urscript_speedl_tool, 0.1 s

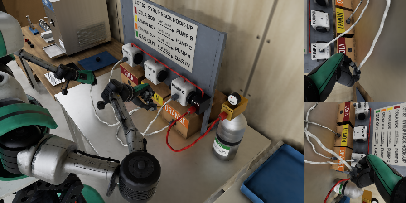R -9 656 698, 67 74 -7, 10 1 100, 6, tips 15 32 124, 16 62 125, 7 45 63, -11 42 56, -22 42 51. L -362 857 1114, 7 74 67, -99 0 11, 6, tips 15 -32 123, 15 -62 125, 7 -45 62, -10 -42 56, -22 -42 51. Base. Camera 944, -1 67 74, 100 1 0

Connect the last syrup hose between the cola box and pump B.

speedl(in_tool([0.073, 0.227, -0.059, -0.43, 0.01, -0.47]), a=5) # right
rq_move(255) # right
set_thumb([0.000, 0.000, 0.000]) # right
set_index([0.000, 0.000, 0.000]) # right
set_middle([0.000, 0.000, 0.000]) # right
set_ring([0.000, 0.000, 0.000]) # right
set_little([0.000, 0.000, 0.000]) # right
speedl(in_tool([-0.089, -0.107, 0.049, 0.39, -0.01, 0.50]), a=5) # left
rq_move(255) # left
set_thumb([0.000, 0.000, 0.000]) # left
set_index([0.000, 0.000, 0.000]) # left
set_middle([0.000, 0.000, 0.000]) # left
set_ring([0.000, 0.000, 0.000]) # left
set_little([0.000, 0.000, 0.000]) # left
set_base([0.000, 0.000, 0.00])
